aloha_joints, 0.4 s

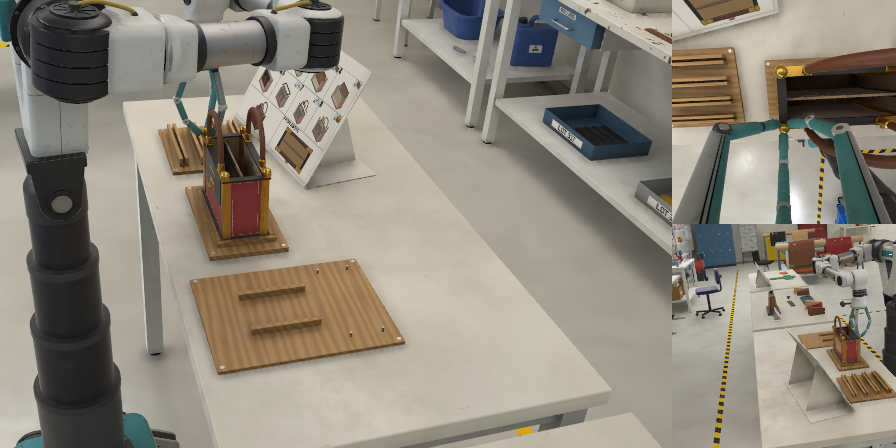R joints 85 -7 -94 87 -95 86 44, 339 228 160, 0 0 -100, -64 -77 0, 13, tips 0 -13 198, 12 6 199, -11 6 198. Torso joints 481. Base. Camera -138 -1256 909, 41 75 -53, 90 -43 8
[1.488, -0.125, -1.643, 1.518, -1.653, 1.507, 0.775, 0.08, 0.000, -0.013, 0.198, 0.012, 0.006, 0.199, -0.011, 0.006, 0.198, 0.481, 0.000, 0.000, 0.000]

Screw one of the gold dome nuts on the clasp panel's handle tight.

[1.491, -0.123, -1.645, 1.521, -1.650, 1.505, 0.679, 0.10, 0.000, -0.016, 0.199, 0.015, 0.007, 0.199, -0.014, 0.007, 0.199, 0.481, 0.000, 0.000, 0.000]
